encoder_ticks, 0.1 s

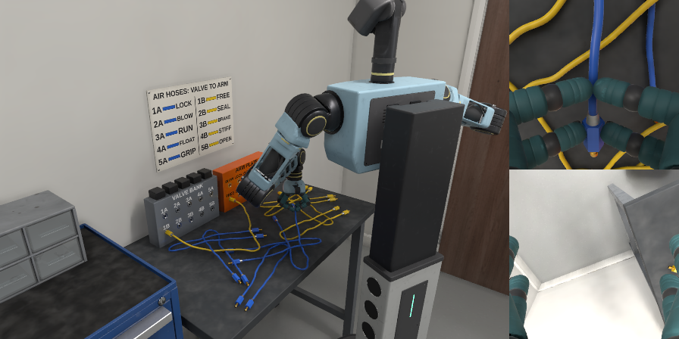R joints -40 65 32 136 69 -97 -61, 302 -365 1031, 0 0 -100, 0 100 0, 112, tips 19 -66 131, 19 66 131, -19 66 131, -19 -66 131. L joints 21 27 -56 107 36 -101 -56, 331 101 874, -10 5 -99, 40 92 0, 0, tips 19 7 110, 19 -9 110, -19 -13 108, -19 13 108. Torso joints 833. Base. Camera -719 779 1549, 83 -41 -37, -45 -90 -2
1595,2785,2417,3593,2838,949,1357,112,19,-66,131,19,66,131,-19,66,131,-19,-66,131,2284,2357,1409,3267,2454,902,1415,0,19,7,110,19,-9,110,-19,-13,108,-19,13,108,833,0,0,2048

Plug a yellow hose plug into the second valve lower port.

1595,2784,2417,3593,2838,949,1356,112,19,-66,131,19,66,131,-19,66,131,-19,-66,131,2278,2334,1299,3303,2384,949,1344,0,19,3,108,19,-3,105,-19,-10,106,-19,9,106,833,0,0,2048
